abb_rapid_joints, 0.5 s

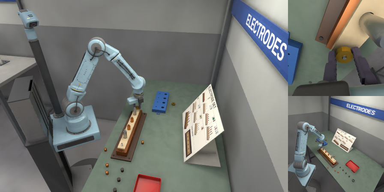R joints -8 26 -24 120 6 44 47, 477 -82 948, 0 0 -100, -100 -8 0, 28. Torso joints 514. Base. Camera 129 -1042 1734, 31 77 -56, 92 -38 -1
MoveAbsJ [-8.2,26.0,-24.4,119.6,5.9,43.5,46.7], vmax, fine, tool0;
g_MoveTo 28.5;
Set_torso [513.7];
Set_base [0.0,0.0,0.0];

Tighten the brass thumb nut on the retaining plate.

MoveAbsJ [-15.1,28.2,-35.3,119.6,13.3,46.3,74.8], vmax, fine, tool0;
g_MoveTo 0.0;
